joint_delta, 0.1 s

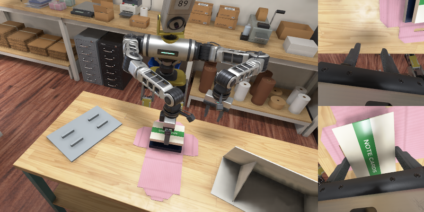R joints 100 -10 -102 40 -73 88 -39, 541 53 74, 0 0 -100, 100 -5 0, 104. L joints 112 49 -102 95 -75 94 -158, 461 245 132, 0 0 -100, -39 -92 0, 50. Torso joints 348. Base. Camera 1106 27 750, -73 -4 -68, -11 99 7

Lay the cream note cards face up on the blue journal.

R483507493519491480511490 B500500500
